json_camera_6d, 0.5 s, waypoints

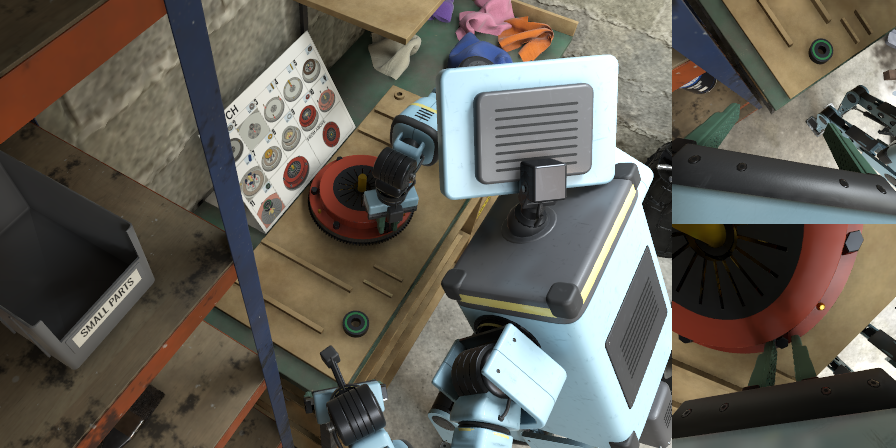R 119 5 1416, 0 57 82, 97 -19 13, 21. L 11 305 1107, -9 11 99, 98 -16 11, 110. Base. Camera 1237, 0 -57 -82
{"right": {"position": [0.119, 0.005, 1.416], "rotation": [-0.232, -0.800, 0.554, 0.973, -0.189, 0.134], "gripper": 0.021}, "left": {"position": [0.011, 0.305, 1.107], "rotation": [-0.168, -0.981, 0.099, 0.982, -0.158, 0.106], "gripper": 0.110}, "base": [0.000, 0.000, 0.000]}

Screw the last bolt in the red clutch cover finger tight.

{"right": {"position": [0.124, 0.003, 1.417], "rotation": [-0.802, -0.491, 0.342, 0.598, -0.658, 0.458], "gripper": 0.021}, "left": {"position": [0.011, 0.305, 1.107], "rotation": [-0.168, -0.981, 0.099, 0.982, -0.158, 0.106], "gripper": 0.110}, "base": [0.000, 0.000, 0.000]}
